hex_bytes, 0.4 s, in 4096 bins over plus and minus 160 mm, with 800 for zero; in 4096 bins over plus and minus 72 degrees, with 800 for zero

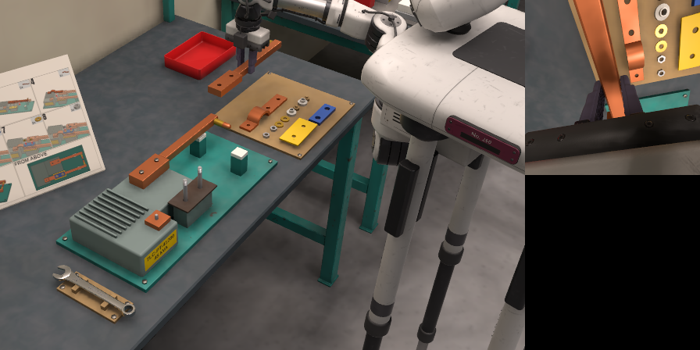R 3 1040 1735, -1 100 -1, 85 0 -53, 24. Base. Camera 2044, 3 63 77, 100 -5 0

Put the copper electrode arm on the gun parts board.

96177AB88800800800FFF800800800
